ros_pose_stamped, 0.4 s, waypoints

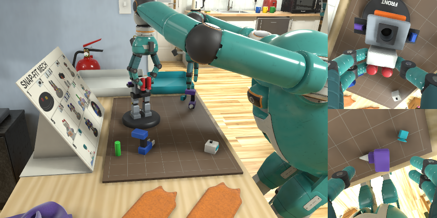R 372 -169 943, -1 0 -100, -27 -96 0, 82, tips 0 -50 145, 12 49 147, -12 48 147. L 551 10 1009, 1 2 -100, -83 -55 -2, 33, tips 0 24 145, 12 -26 146, -12 -26 146. Base. Camera 512 914 1302, -2 -91 -41, -100 2 1
right_pose: {position: {x: 0.3722, y: -0.1692, z: 0.9430}, orientation: {x: -0.991, y: 0.135, z: 0.003, w: 0.001}}
right_gripper: {position: 0.0817}
right_thumb: {thumb_x: 0.0000, thumb_y: -0.0502, thumb_z: 0.1451}
right_index: {index_x: 0.0115, index_y: 0.0488, index_z: 0.1466}
right_middle: {middle_x: -0.0115, middle_y: 0.0484, middle_z: 0.1468}
left_pose: {position: {x: 0.5512, y: 0.0101, z: 1.0093}, orientation: {x: -0.881, y: 0.472, z: -0.001, w: 0.013}}
left_gripper: {position: 0.0327}
left_thumb: {thumb_x: 0.0000, thumb_y: 0.0237, thumb_z: 0.1449}
left_index: {index_x: 0.0115, index_y: -0.0258, index_z: 0.1463}
left_middle: {middle_x: -0.0115, middle_y: -0.0263, middle_z: 0.1464}
base: {forward: 0.0000, left: 0.0000, turn_left: 0.000}

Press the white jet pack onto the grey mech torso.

right_gripper: {position: 0.0824}
right_thumb: {thumb_x: 0.0000, thumb_y: -0.0504, thumb_z: 0.1451}
right_index: {index_x: 0.0115, index_y: 0.0487, index_z: 0.1466}
right_middle: {middle_x: -0.0115, middle_y: 0.0487, middle_z: 0.1468}
left_pose: {position: {x: 0.5522, y: 0.0089, z: 1.0076}, orientation: {x: -0.879, y: 0.476, z: -0.003, w: 0.009}}
left_gripper: {position: 0.0180}
left_thumb: {thumb_x: 0.0000, thumb_y: -0.0070, thumb_z: 0.1307}
left_index: {index_x: 0.0115, index_y: -0.0013, index_z: 0.1377}
left_middle: {middle_x: -0.0115, middle_y: -0.0019, middle_z: 0.1379}
